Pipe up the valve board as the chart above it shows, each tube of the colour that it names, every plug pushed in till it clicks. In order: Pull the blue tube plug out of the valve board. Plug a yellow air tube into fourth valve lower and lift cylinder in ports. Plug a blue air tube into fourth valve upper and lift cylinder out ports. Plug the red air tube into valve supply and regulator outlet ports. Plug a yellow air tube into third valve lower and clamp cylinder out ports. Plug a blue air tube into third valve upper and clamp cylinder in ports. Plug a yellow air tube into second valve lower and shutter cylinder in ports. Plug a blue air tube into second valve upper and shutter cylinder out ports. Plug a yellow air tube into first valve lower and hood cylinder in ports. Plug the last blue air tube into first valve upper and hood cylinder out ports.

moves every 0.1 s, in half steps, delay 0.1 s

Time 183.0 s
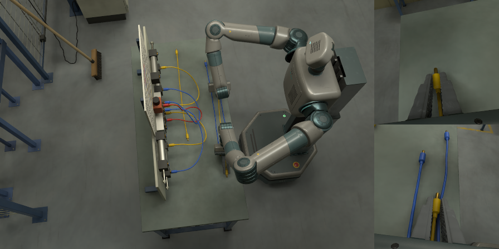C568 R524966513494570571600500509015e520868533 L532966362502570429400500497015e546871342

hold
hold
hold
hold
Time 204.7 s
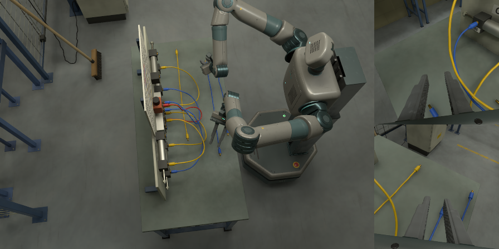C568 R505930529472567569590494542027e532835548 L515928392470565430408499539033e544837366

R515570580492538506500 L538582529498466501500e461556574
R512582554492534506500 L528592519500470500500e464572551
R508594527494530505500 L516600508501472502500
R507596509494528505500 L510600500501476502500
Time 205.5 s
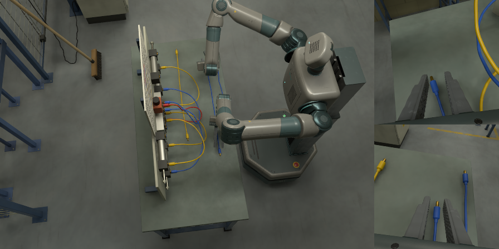C568 R507954543491571570599501511027e530854561 L521953397489564424401498512033e533856383

L503500498
hold
hold
hold
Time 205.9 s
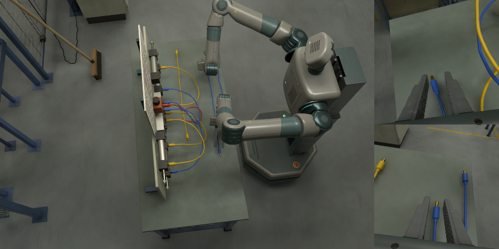C568 R507954543491571570599501511027e530854561 L522954397489564424401498512033e533856383

R502496496 L502498496
R501496494
hold
hold
R502498499
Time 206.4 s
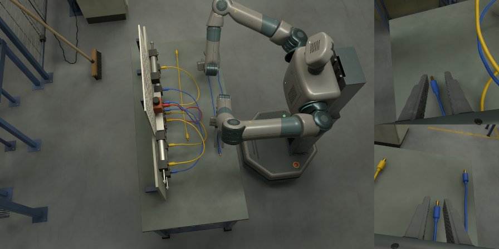C568 R507954542491571570599501511027e530854561 L522954397489564424401498512033e533856383

hold
hold
R505516503500498500500 L505518491
R509534505502498499500 L510536484500500497500
R511544507502496499500e492548506 L512546480
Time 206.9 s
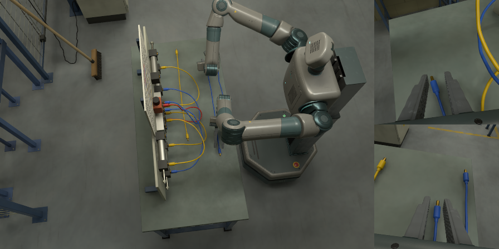C568 R507955543491571570599501512027e530854561 L522955396489564424401498512033e533857382

R508542507e496556514 L509544483500500497500
R505536503e496550511 L507538489500500497500
R504530502500498500500e497538505 L503530495
R503524500 L503526498
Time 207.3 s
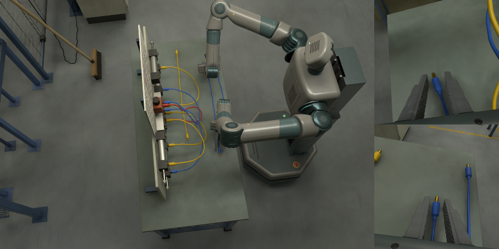C568 R508963544490571570599501513027e529862562 L523962394491564424401500512033e532862381

R504522499 L503522498
R502514499500500500500 L503514498
hold
hold
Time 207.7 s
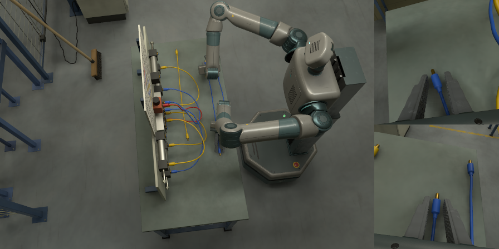C568 R508966544490571570599500514027e528866562 L523966393491564424401500512033e532866382

R502500499500500500473 L503502500500500500467
hold
hold
R502500499
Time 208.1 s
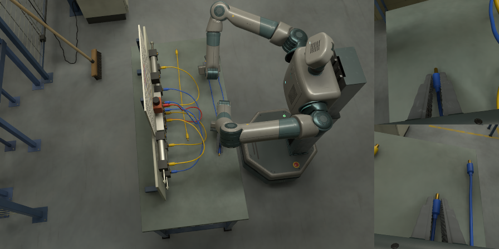C568 R508966544490571570599500514015e528866562 L523966394491564424401500512015e532866382

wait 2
R501466492500492500500 L499466498503506500500
R501430482500486500500 L497430500503512500500
R501400472500480500500 L497398500501518502500
R504392466500478500500 L500388500500520500500e523406487
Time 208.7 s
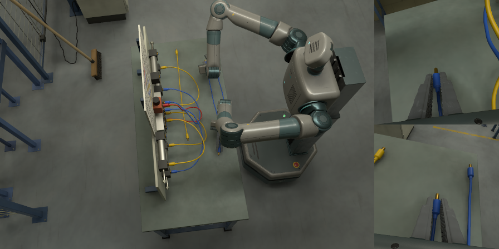C568 R508960542487571569598500519015e529863562 L522960394487565425401500516015e533862381

R503396455500472500500 L498388501498524501500
R500406439500468500500 L496388498497526500500
R500416419501462502500e497436451 L495388497497532500500
R500422403503458500500 L493388495500536500500
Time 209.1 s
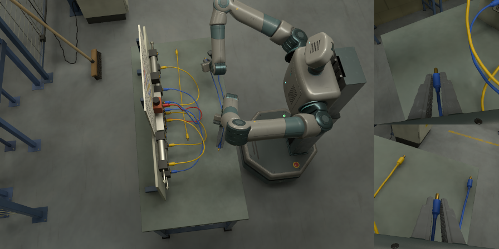C568 R508942533473571565593500537015e531849560 L522939394475564428406500533015e539842377

R501426392501454502500 L494390492500540500500
R502428386500452500500 L494390492500542500500
R504430385500452500500 L493388495498542501500
R504432385500452500500 L493388498498542501500e571416439
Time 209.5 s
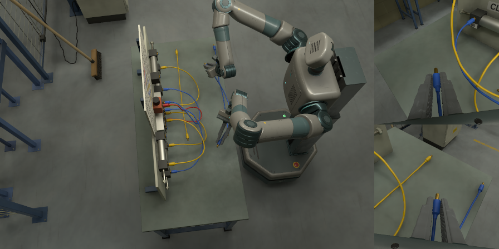C568 R508931517458570557581501558015e530841552 L520923393460565435414500552015e545830371

R502434384500452500500 L493390498498542501500e578424434
R500434383501452502500 L490394497500542500500e583434427
R493442378501454502500 L482406496500540500500e579452422
R484450373500454500500 L469418496501538502500e572470420
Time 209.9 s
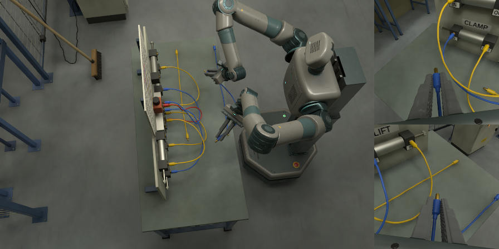C568 R508920497444570544562500578015e531832541 L519905393446564446430500571015e558817360

R473460369500456500500 L458434498501538502500
R464466368498458501500e501482440 L446444499501538502500
R460470366498458501500e500488442 L442450500498536501500
R461472363498458501500e498492446 L442454500498536501500
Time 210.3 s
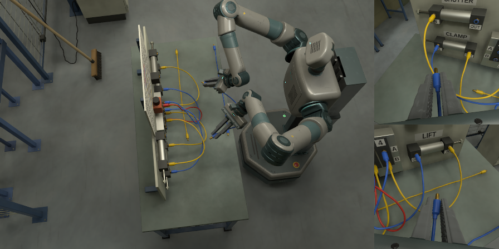C568 R503914475435570530541500591015e531828530 L511894392435565460447499585015e570813347

R462472364498456501500e498500448 L443454502500536503500
R460474366498458501500e496504452 L443454502501536502500
R456476369498458501500e494508457 L439454500501536502500
R449478377498460501500 L434458501501534502500
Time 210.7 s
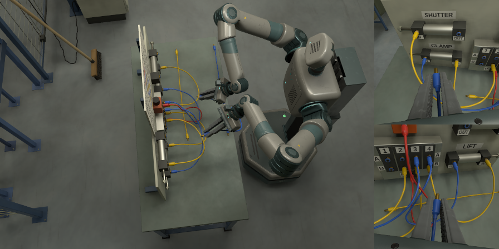C568 R495909450429570511516500599015e531826518 L500886392428564475467499595015e578816334

R433486395498464501500 L423468502500532503500
R414496417498468501500 L411478504500528503500
R400508444498474501500 L403494506500522503500e478530495
R393522465498478501500 L399508508498518501500
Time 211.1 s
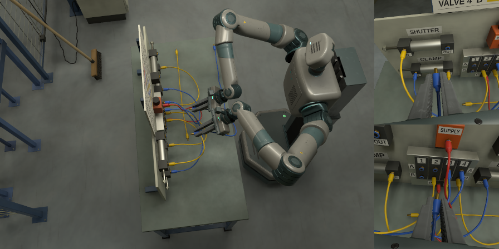C568 R483908434429570498497500600015e529830515 L485882392424564488483499599015e579821329

R400538482 L406528510498512501500
R415554496498490501500 L419546510501508502500
R431564506 L435560511501504502500
R443568515 L447566511
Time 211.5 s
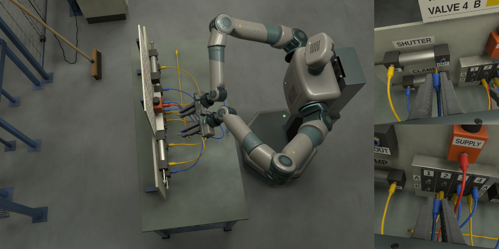C568 R469914431429570493490500600015e526837515 L472887393424564492489499599015e573825331

R455564520 L458562515
R465556523 L468554518e457530523
R479536519 L481536515
R491518512
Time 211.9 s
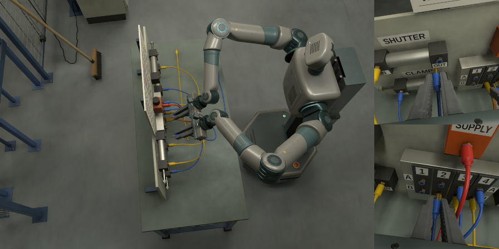C568 R461925433429570492489500599015e523845516 L464898395423564492489499599015e566831334

L501504504
hold
hold
R501500502
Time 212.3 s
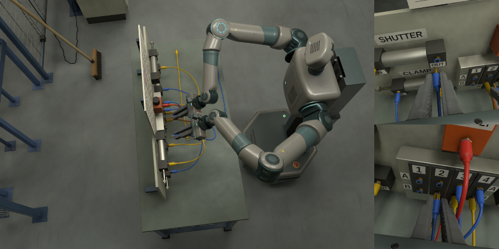C568 R460926434429570492489500599015e522847517 L464899395423564493490499599015e564832335

hold
hold
R504498505 L502496506
hold
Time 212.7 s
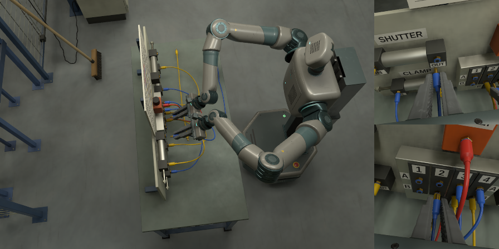C568 R460927434429570492489500599015e522847517 L464899395423564492490499599015e564832335

R502498506 L502496506
hold
hold
hold
R491498502 L497496505
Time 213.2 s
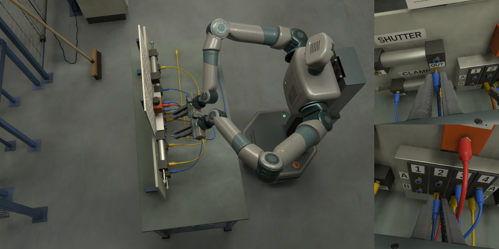C568 R460927434429570492489500599015e522847517 L464899396423564492489499599015e564832335

R480498500 L488496507499500498500
R477498500 L483496508
R480498500 L484498505
R484498500 L487498503
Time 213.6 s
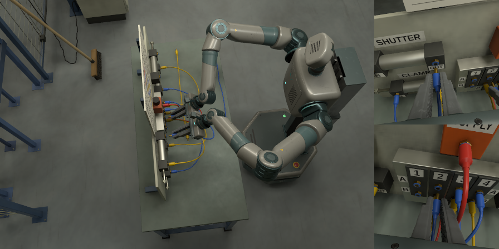C568 R457927434429570493490500599015e522848517 L461899396424564492489500599015e563832336

R484498500 L486496501
R484498500 L484496500
R483498501 L484496500
hold
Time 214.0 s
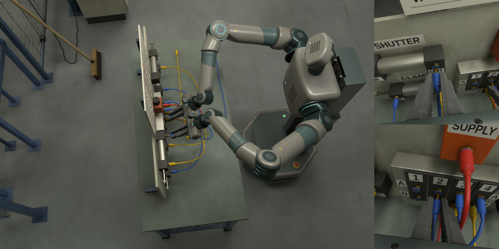C568 R454927434429570492490500599015e522849516 L459899396424564492489500599015e562832338

hold
L498496501
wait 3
R491498502 L491496502
R480498500 L482496499
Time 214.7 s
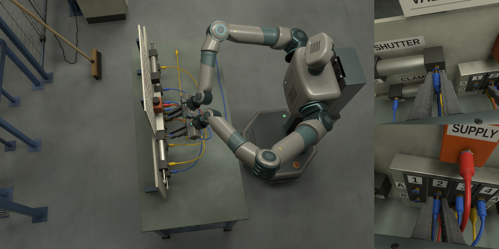C568 R453927434429570492489500599015e522849516 L458899396424565492490500599015e561832338

R474498500 L474496500
R472498499 L472496499
R477498500 L477496500
hold
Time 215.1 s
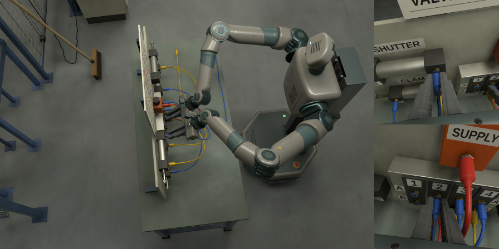C568 R451927433430571493490500599015e522850515 L456899396425566492489500599015e560833339

hold
hold
hold
R497498502 L497498502
R502498503 L502498503
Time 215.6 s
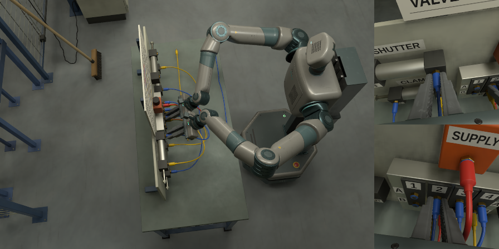C568 R450927433430571493490500599015e522851514 L455899396425565492489500599015e560833340

L504498502
R502498503500500503510 L504496502500500503510
R502498503500500503509 L502496503498500501509
hold
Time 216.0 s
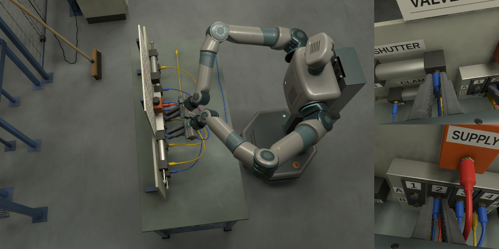C568 R450927433429570493490500599019e522850515 L455899396424564492489500599015e560833339

L502496503
hold
hold
R505494503 L507496502
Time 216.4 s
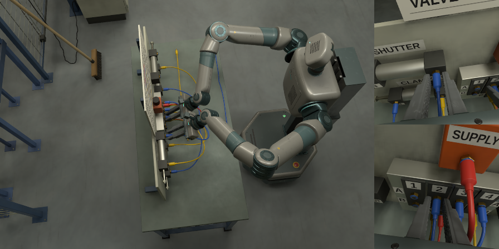C568 R450927433428569493490500599023e522850515 L455899396424564492489500599025e560833339

R518482504e504486502 L527478505
R532468505 L552458508e528470491
R545456505 L573436509e540456486
R552448508 L584424510500498500500e546450487
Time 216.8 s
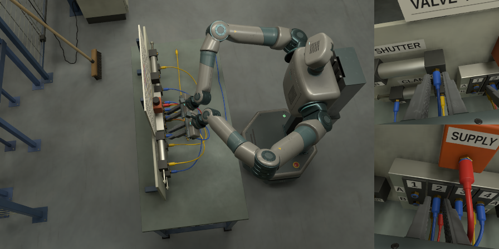C568 R452925434428569493490500599023e522848515 L458897396424564492489500599024e562831338

R556440509500502500500 L589418506502494499500e549448487
R559438510 L591424499500490497500e550450489
R563430509500504500500 L589448478502484496500e551464480
R566426509500504500500 L589478455502480496500e549480472
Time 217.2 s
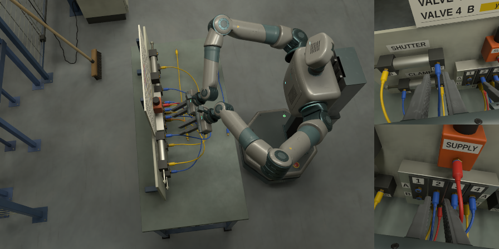C568 R461916435428569493490500600023e525840518 L472884397424564490487500599024e571822335

R569422510500506500500 L587512429503476495500
R569420510500506500500 L585536410502472493500
R569420510500506500500 L583552399502470493500
R567424511500506500500 L584558396502470493500e544532443
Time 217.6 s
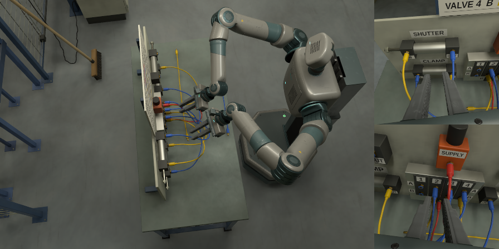C568 R473902436428569495493500600024e530828520 L488884385428566481473498596024e582822326

R562430517502506499500 L584560396502470493500e547536440
R555440528500508500500 L584560396502470493500
R538466554500514500500 L584560396502470493500e544568433
R516494582500518500503 L584560396502470493503e548576432
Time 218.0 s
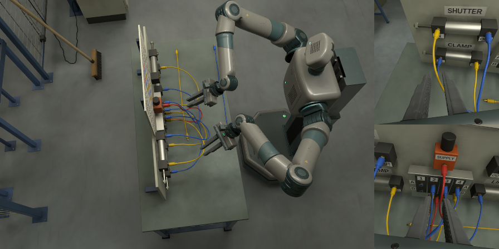C568 R482892438428569497496500600024e534821522 L500893369433569472459498591024e588827318

R497522609501524502500 L584560396503468495500e553578435
R485538624501526502500 L582560397503468495500e557586437
R481546634501528502500 L583558399502468493500e561588439
R480548636501530502503 L584558400502470493500e568582447
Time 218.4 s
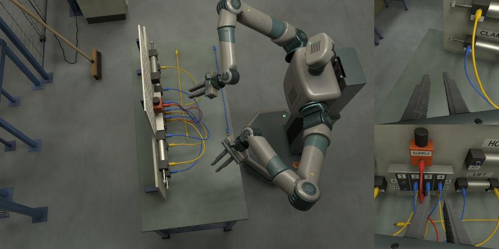C568 R483893453427568506508500600027e535821531 L513904351441571462444497582027e598840306

R480550636501530502500 L578552408501472494500
R478552637501530502500e499532567 L566546420502476496500
R479552639501530502500e501532566 L549532443502482496500
R479552639501530502500 L531520465
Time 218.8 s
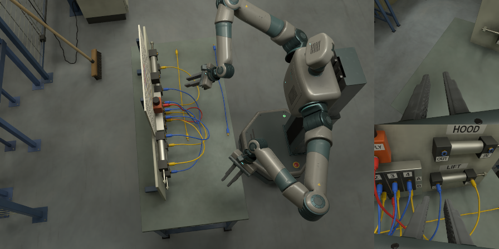C568 R479902476429568518524500597030e535826543 L526913335450574455431498572027e610853298

R481550637501528502500 L516508485499494498500
R480550636501528502504
R480550636501530502500
R480552636501530502505e508540562
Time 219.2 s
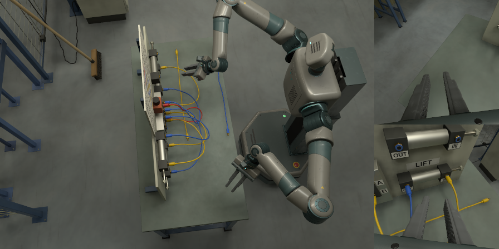C568 R475911498432567530540500592030e536832555 L530916331453575453428498569027e614856296

R481550634500530503500e511544563
R481550634501528504507e510564571
R482550636502528503500e511572573
R481552637501530502500e514566566
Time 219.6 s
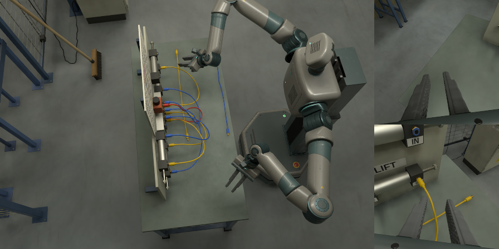C568 R471919520437566541555500584037e538839566 L530916330453575452427499569027e614856296

R481550637501530502500e516558559
R483550633500530503500e517566558
R483552628502528503500e516570553
R486560618502526503503e512564541
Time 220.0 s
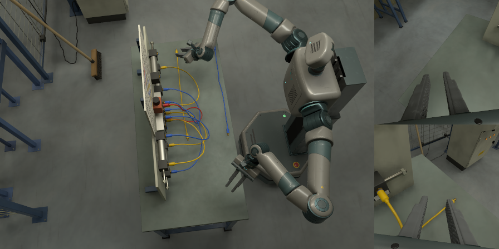C568 R467928543445565551568500573037e541850578 L530916331453575452427499569027e614856296

R489570595502526503500
R494582566500524503500
R500594538500522503500
R502596519501518502500
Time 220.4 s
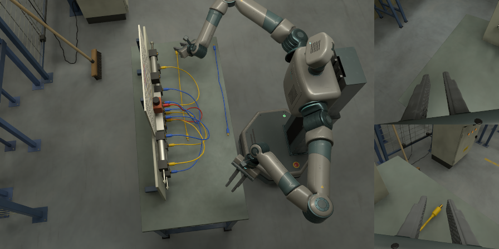C568 R464942561453564561580501560040e540863582 L530916331453574452427499569027e614856296

R503572508501512502500
hold
hold
hold
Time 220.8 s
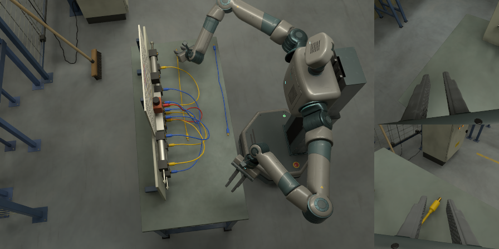C568 R464953562457564564584501555040e538868579 L530916331453575452427499569027e614856296

hold
hold
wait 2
L502498499
R502496499
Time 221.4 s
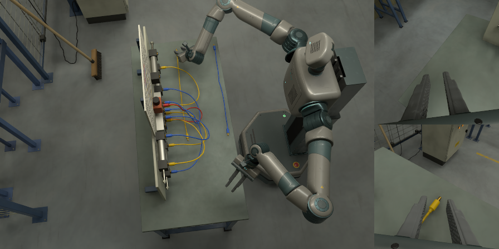C568 R465953562457564564584501555040e538868579 L530916331453575452427499569027e614856296

hold
L503498500
R501498502
hold
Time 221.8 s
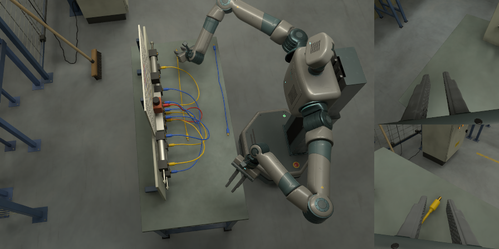C568 R465953562457564564584501555040e538868579 L530916330453575452427499569027e614856296

hold
R493516513
R484534525499500498500
R479546535
R479548535500500497500
R486542524
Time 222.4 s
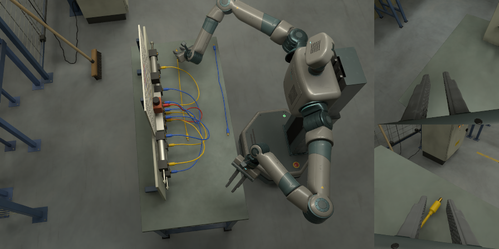C568 R462957565458564564584501555040e537871579 L530916330453575452427499569027e614856296

R491534512
R498530504
R501526502
R503518500
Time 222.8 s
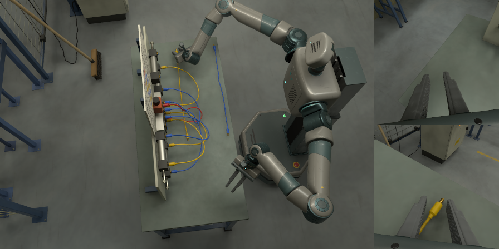C568 R460964568458564564584500555040e537875578 L530916330453574452427499569027e614856296

hold
hold
R502502499500500500461
hold
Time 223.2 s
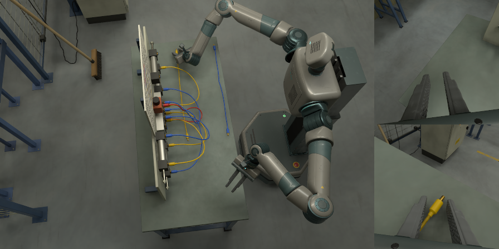C568 R460966568458564564584500555039e536876578 L530916330453574452427499569027e614856296

hold
R502502503
hold
hold
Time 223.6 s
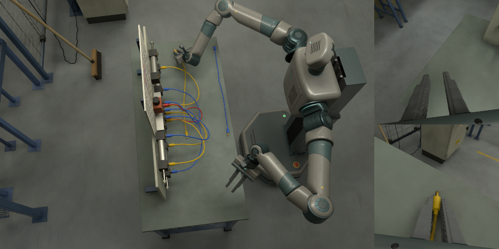C568 R460966568458564564584500555015e536876577 L530916330453575452427499569027e614856296

R501486514
R500472523
R499456531
R499450531
